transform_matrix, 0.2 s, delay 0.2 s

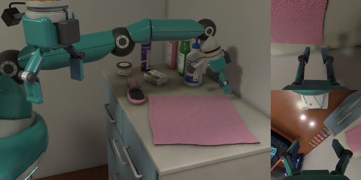R 418 7 1095, 0 0 -100, 0 100 0, 96. L 618 640 886, 37 20 -91, -47 88 0, 38. Camera 739 -321 1304, -41 81 -43, 89 46 1
right matrix: -1.000 0.000 0.000 0.418 0.000 1.000 0.001 0.007 0.000 0.001 -1.000 1.095; gripper: 0.096
left matrix: -0.804 -0.466 0.370 0.618 -0.423 0.885 0.195 0.640 -0.419 0.000 -0.908 0.886; gripper: 0.038

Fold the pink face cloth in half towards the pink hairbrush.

right matrix: -1.000 0.000 -0.001 0.419 0.000 1.000 0.000 0.007 0.001 0.000 -1.000 1.095
left matrix: -0.804 -0.465 0.370 0.621 -0.422 0.885 0.196 0.645 -0.419 0.001 -0.908 0.849
